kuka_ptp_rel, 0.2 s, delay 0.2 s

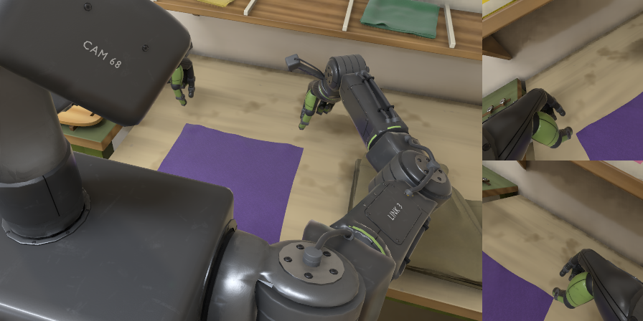R joints 71 26 -65 58 65 -59 28, 676 -148 74, -9 23 -97, 99 10 -7, 13, tips 15 27 124, 15 67 125, 7 43 74, -10 40 66, -21 39 60. L joints 63 21 -45 58 51 -67 22, 677 149 72, -9 -23 -97, -99 10 7, 13, tips 15 -27 124, 15 -67 125, 7 -43 75, -10 -40 66, -21 -39 59. Torso joints 383. Base. Camera -155 -209 696, 71 18 -68, 28 -96 3

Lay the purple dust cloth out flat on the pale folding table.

R: PTP_REL {A1 0.08, A2 -0.50, A3 0.00, A4 -1.10, A5 0.23, A6 0.18, A7 -0.62}
R: GRIP(13.2)
L: PTP_REL {A1 0.23, A2 -0.41, A3 -0.03, A4 -1.10, A5 0.12, A6 0.30, A7 -0.52}
L: GRIP(13.1)
SET_base({forward -38.0, left 0.0, turn_left -0.10})
